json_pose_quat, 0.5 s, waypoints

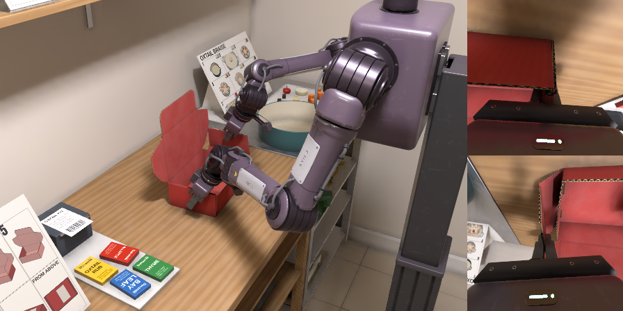R 555 -171 134, 51 -17 -84, -6 97 -24, 2. L 538 80 27, 49 3 -87, -7 100 0, 9. Base. Camera -135 1123 885, 40 -78 -49, -88 -47 2
{"right": {"position": [0.555, -0.171, 0.134], "rotation": [0.258, -0.060, 0.958, -0.107], "gripper": 0.002}, "left": {"position": [0.538, 0.080, 0.027], "rotation": [0.255, -0.035, 0.966, 0.008], "gripper": 0.009}, "base": [0.000, 0.000, 0.000]}

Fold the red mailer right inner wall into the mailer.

{"right": {"position": [0.555, -0.163, 0.136], "rotation": [0.261, -0.060, 0.957, -0.109], "gripper": 0.065}, "left": {"position": [0.538, 0.081, 0.023], "rotation": [0.259, -0.035, 0.965, 0.013], "gripper": 0.007}}
